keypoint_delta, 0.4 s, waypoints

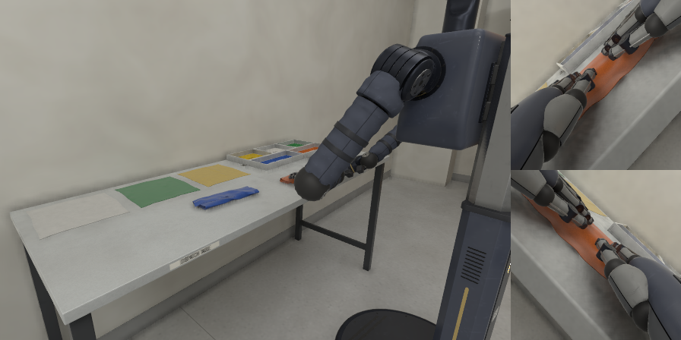R 322 449 1244, -38 91 16, -84 -42 34, 31, tips 55 104 74, 27 144 97, 4 155 101, -18 144 98, -40 123 85. L 222 448 1145, -18 91 37, 39 41 -82, 31, tips 55 -104 74, 27 -144 96, 4 -154 101, -18 -145 97, -40 -123 85. Base. Camera 1211, 0 29 96, 100 0 0

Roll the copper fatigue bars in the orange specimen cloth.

R486501514498498500505503497t499500500i500499499m500495504r500501499l500501499 L486501515500499500503503493t500500500i499501501m500504504r500500500l500500500
